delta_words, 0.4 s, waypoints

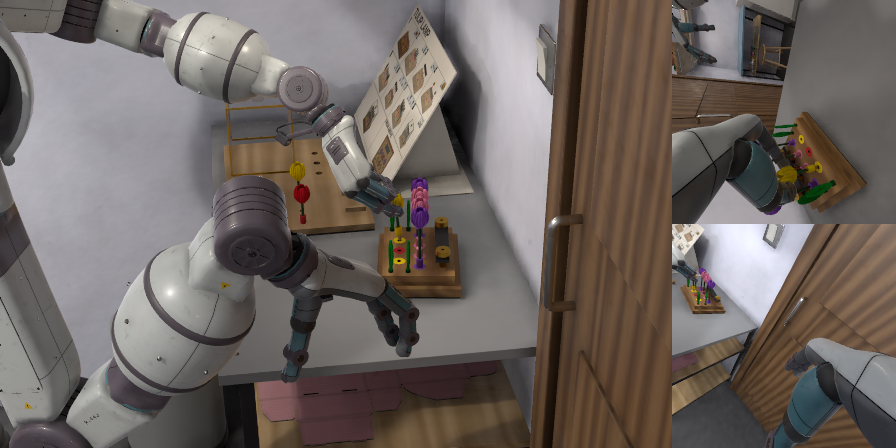R -15 810 1117, 0 100 0, 91 0 42, 119, tips 21 -13 152, 30 130 154, 6 130 155. L 71 944 1754, 71 68 17, -8 -16 98, 12, tips 22 -35 153, 24 -78 155, 9 -56 79. Base. Camera 1068, -2 49 87, 100 3 0

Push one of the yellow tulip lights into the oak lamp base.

R right 0 L right 5 down 8 tipleft 4 close 12t500491498i502510497m500500500 B500500500
